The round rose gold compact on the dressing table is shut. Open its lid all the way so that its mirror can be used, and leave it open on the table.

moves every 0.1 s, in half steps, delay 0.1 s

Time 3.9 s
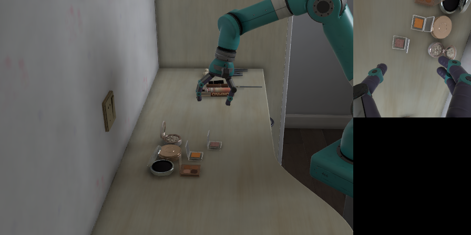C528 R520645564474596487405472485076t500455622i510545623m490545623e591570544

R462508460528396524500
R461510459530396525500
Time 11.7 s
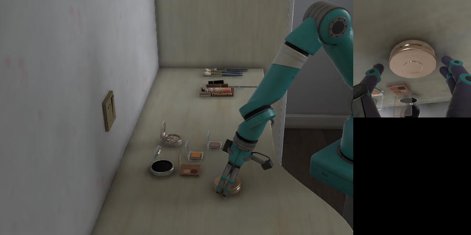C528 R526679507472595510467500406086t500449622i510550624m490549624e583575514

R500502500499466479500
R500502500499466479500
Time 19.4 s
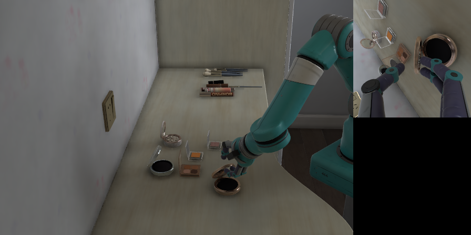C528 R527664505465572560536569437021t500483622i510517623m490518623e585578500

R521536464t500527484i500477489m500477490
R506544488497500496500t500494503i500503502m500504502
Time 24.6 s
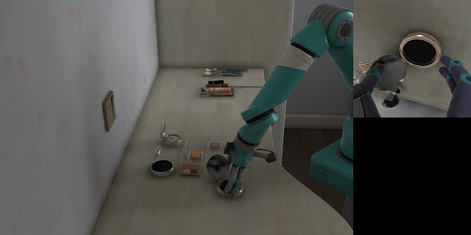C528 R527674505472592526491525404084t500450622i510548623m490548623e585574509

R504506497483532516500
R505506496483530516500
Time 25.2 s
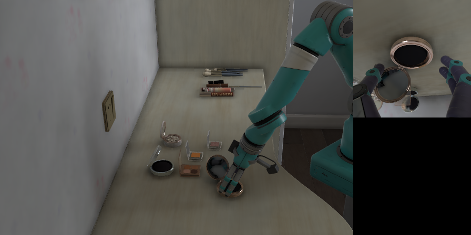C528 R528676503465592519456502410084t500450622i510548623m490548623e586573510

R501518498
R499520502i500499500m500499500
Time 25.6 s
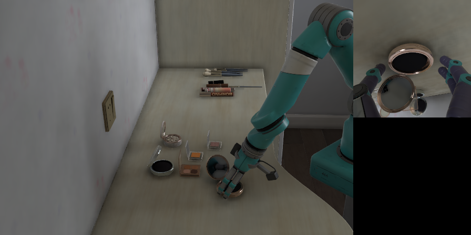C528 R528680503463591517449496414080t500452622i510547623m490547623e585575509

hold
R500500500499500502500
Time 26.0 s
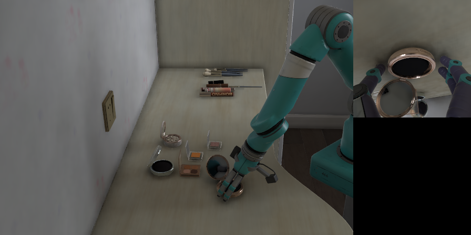C528 R528681504463591517449495414080t500452622i510547623m490547623e584575509

Rt500511500i500488500m500487500
Rt500509500i500489500m500489500
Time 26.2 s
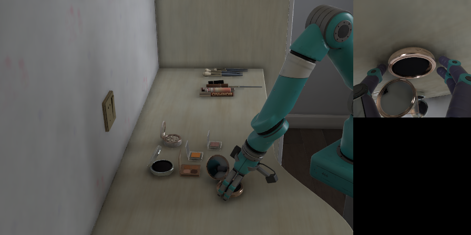C528 R528681504463591517449495414072t500456622i510543623m490542623e584575509

Rt500496500i500499500m500499500
Rt500501500i500497500m500496500
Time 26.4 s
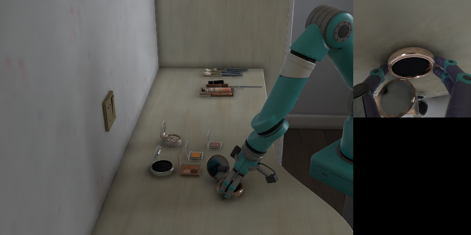C528 R528681504463591517449495414065t500459622i510538623m490538623e584575509

R500500500t500508500i500493500m500493500
Rt500513500i500492500m500491500
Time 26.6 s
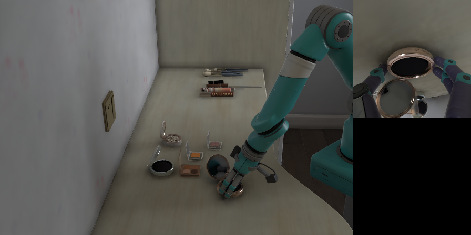C528 R528681504463591517449495414065t500458622i510537623m490537623e584575509

hold
Rt500515499i500489499m500488499
Ri500488499
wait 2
R500474500
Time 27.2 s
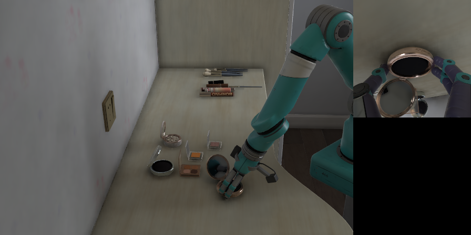C528 R528681504462591517449495414063t500459622i510537623m490536623e584575509

R500446500
R500432500t500515498i500486498m500493499
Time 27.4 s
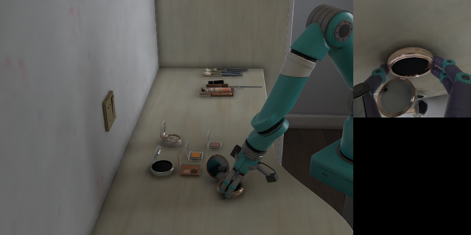C528 R528681504463591517449495414062t500459622i510537623m490536623e585574510

R496432503
R485444515500494500500
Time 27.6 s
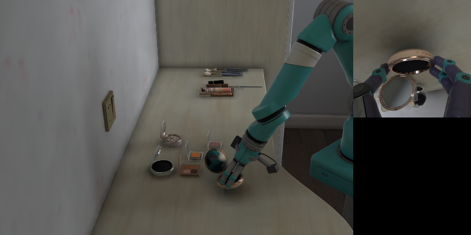C528 R528672504462591517449495414061t500460622i510537623m490533623e590571512

R473460531501484498500
R456478549501474498500
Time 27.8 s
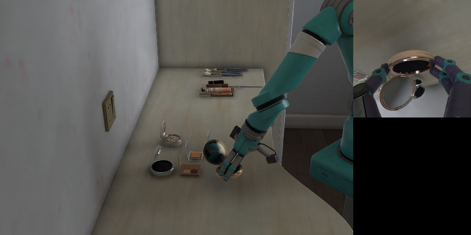C528 R527666505462591516450495413060t500461622i510537623m490533623e593569514

R442490562500466500500
R436498570502464501500
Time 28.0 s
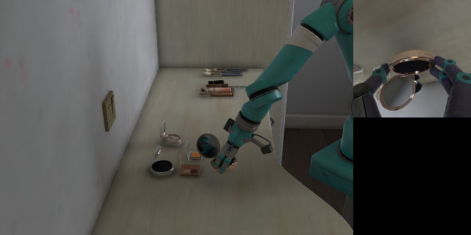C528 R524664508462591514455495411060t500461622i510537623m490533623e592568517

R436500575502462501500
R436498575502462501500
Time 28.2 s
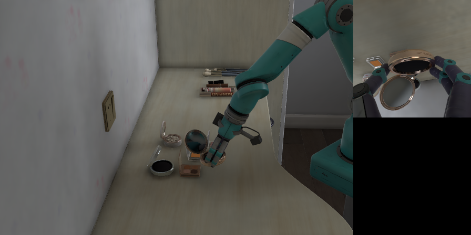C528 R518663515461591509467495406060t500461622i510537623m490533623e589570521

R434498574501462503500
R435500572501460503500
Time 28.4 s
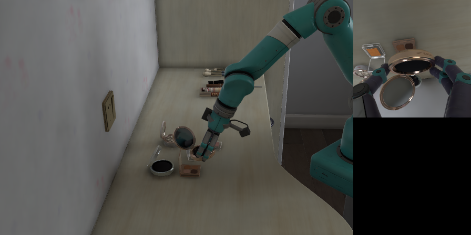C528 R510663524460592502483495402060t500461622i510537623m490533623e585572525

R435500572502460501500
R435498572502462501500
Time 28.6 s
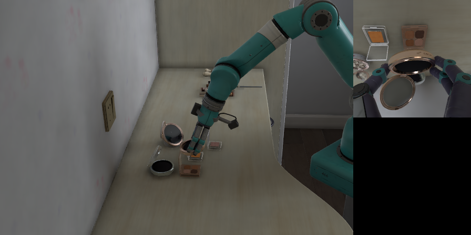C528 R504663530459591498493495400060t500461622i510537623m490533623e580575530

R436500570500462500500
R444508563499464502500
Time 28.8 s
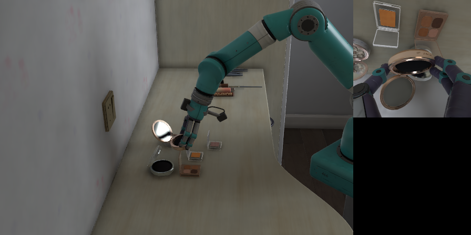C528 R496663539461591491511495401060t500461622i510537623m490533623e575580535

R454518553501470503500
R469534533501482503500
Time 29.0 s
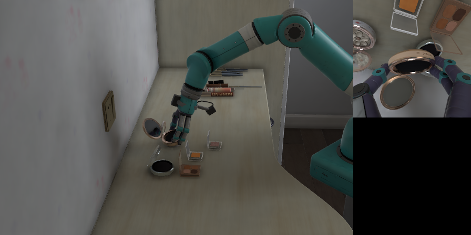C528 R490664546462592485524494403060t500461622i510537623m490533623e570586540

R484548517t500513499m500492499
R495558504
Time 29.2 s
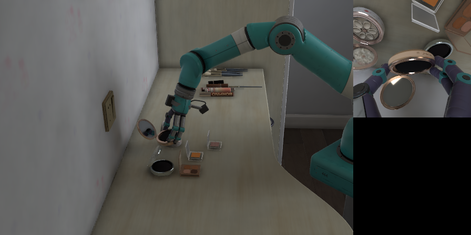C528 R486667550463591483531495405060t500461622i510537623m490533623e566592543

R500558500502500501500
R500546500
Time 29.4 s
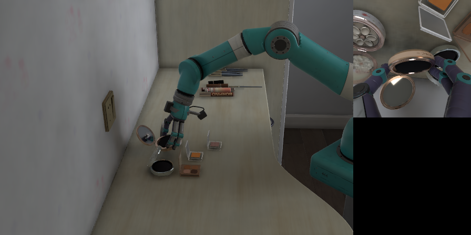C528 R485673551463591482532495405060t500461622i510537623m490533623e564595544

R500528500
R501516498
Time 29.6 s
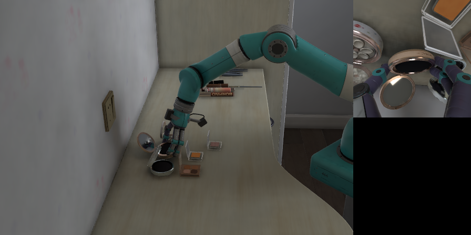C528 R485678551463591483532495405060t500461622i510537623m490533623e563597545

R501512498
hold
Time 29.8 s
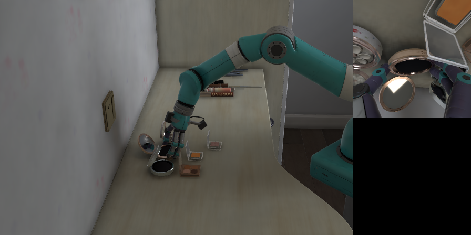C528 R485680551463591483532495405060t500461622i510537623m490533623e563597545

hold
hold
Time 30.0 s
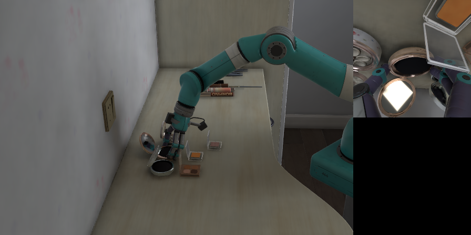C528 R485681551463591483532495405060t500460622i510537623m490533623e562598545

Rt500507500i500493500m500496500
R500502500t500499500i500499500m500500501
Rt500498500i500501500m500502500
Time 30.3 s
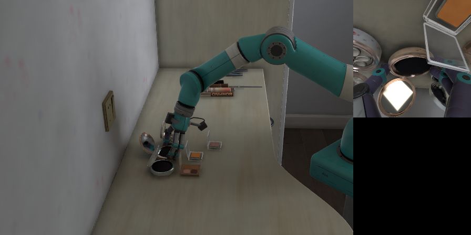C528 R485681551462591483532495405061t500460622i510537623m490533623e562598545

Rt500497500i500503500m500503500
Rt500497500i500504500m500505500
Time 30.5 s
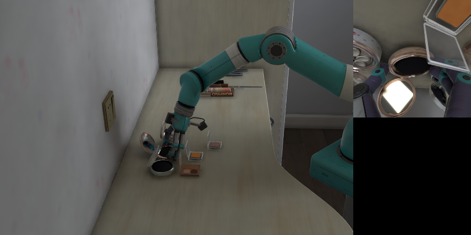C528 R485681551463591483532495405063t500459622i510538623m490534623e562598545

Rt500497500
Rt500499500m500505500
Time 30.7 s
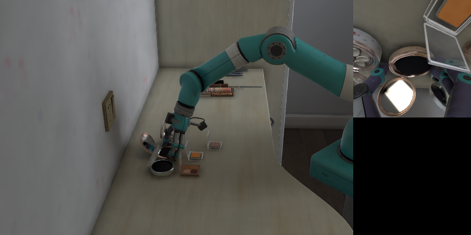C528 R485681551463591483532495405066t500457622i510540623m490535622e562598545

hold
Rm500503500
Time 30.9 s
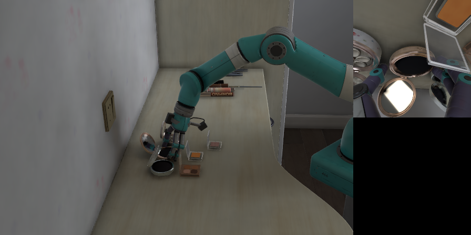C528 R485681551463591483532495405070t500456622i510542623m490538623e562598545

hold
R500498500m500499500
Rt500501500m500502500
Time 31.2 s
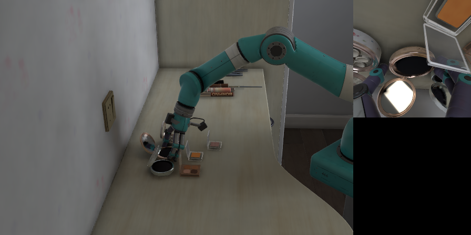C528 R485681551463591483532495405070t500456622i510542623m490540623e562598545

R500498500
hold
R500496500m500501501
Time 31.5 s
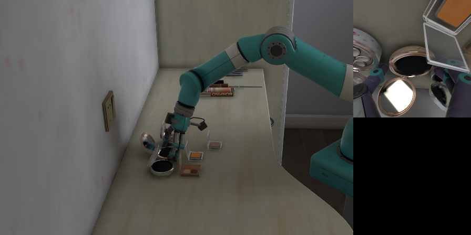C528 R485681551463591483532495405070t500457622i510542623m490541623e562598545

R500490500
R504478500
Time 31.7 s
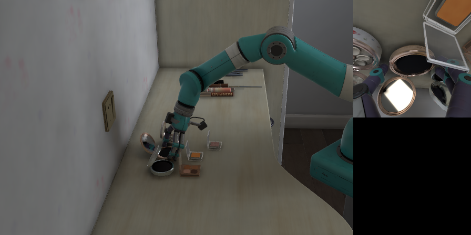C528 R485680551463591483532495405071t500457622i510542623m490542623e563597545

R508466497
R513454498
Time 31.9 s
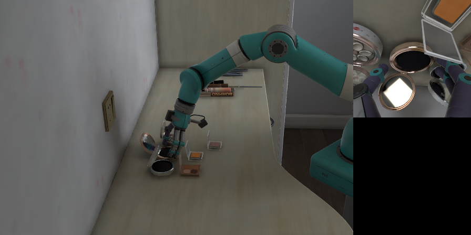C528 R486677551463591483532495405071t500457622i510542623m490542623e563596544

R518442496
R525432495t500491500i500508500m500509500
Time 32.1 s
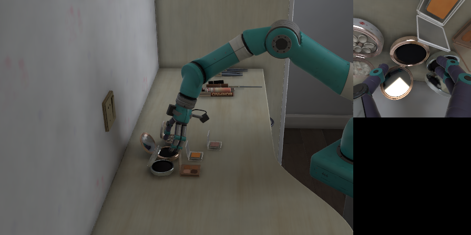C528 R487672550463591483532496405071t500457622i510542623m490542623e565593544

R532426494t500483500i500517500m500517500
R540428492t500482500i500518500m500518500
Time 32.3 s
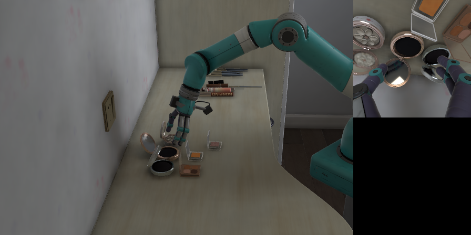C528 R490665550462591483532496405079t500453622i510546623m490546624e569588543

R551432488t500488500i500513499m500513499
R556442489t500494500
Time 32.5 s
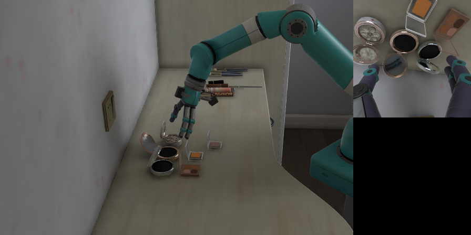C528 R495657549462591483532496405105t500440622i510559623m490559624e574582542

R553456489i500502500
R538474493
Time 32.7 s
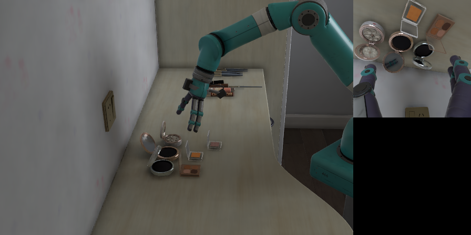C528 R501651548462591483532496405106t500437622i510562623m490562623e580577540

R518490496
hold
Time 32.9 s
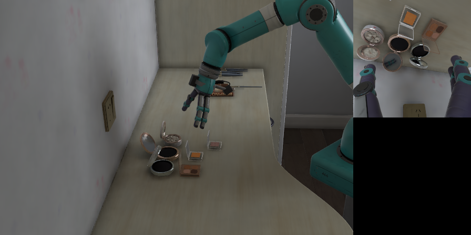C528 R504649547462591483532496405106t500436622i510563623m490562623e584574539

hold
R500500500
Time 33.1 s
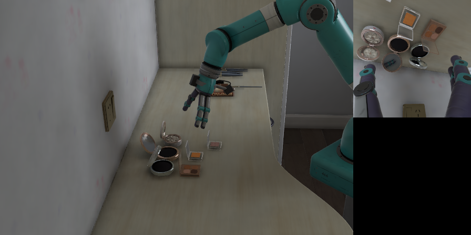C528 R505649547463591483532496405106t500436622i510563623m490562623e585573539

hold
hold
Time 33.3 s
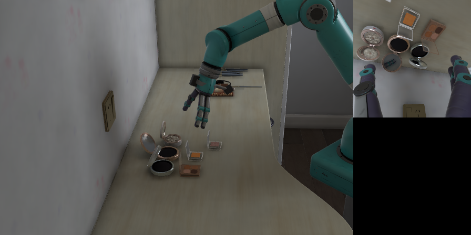C528 R505649547463591483532495405106t500436622i510563623m490562623e584573539

hold
hold
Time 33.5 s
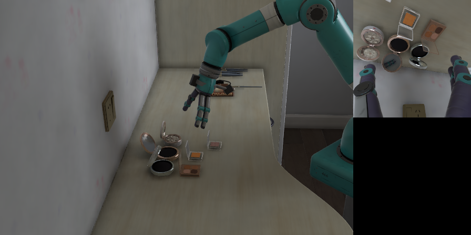C528 R505649547463591483532495405106t500436622i510563623m490562623e584573539

hold
hold
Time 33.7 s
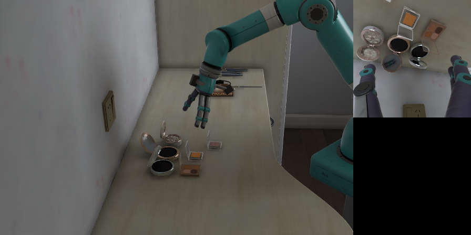C528 R505649547463591483532495405106t500436622i510563623m490562623e584573539

hold
hold
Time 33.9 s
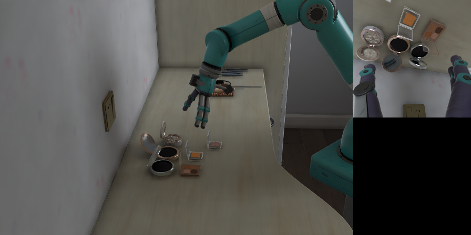C528 R505649547463591483532495405106t500436622i510563623m490562623e584573539

done
